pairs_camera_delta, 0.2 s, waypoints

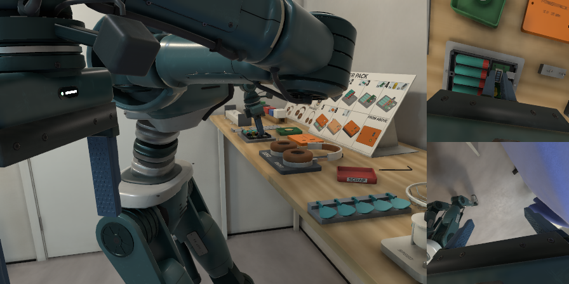R -113 70 251, 4 97 24, -28 25 -93, 110. L 203 -45 1439, 29 92 27, 17 23 -96, 13. Base. Camera 1200, -4 -97 -24

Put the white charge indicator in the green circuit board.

R: position x=+0 y=+0 z=+0 | L: position x=+0 y=-2 z=+0 rotation rx=-0.1 ry=+0.0 rz=+0.0 grip=-13
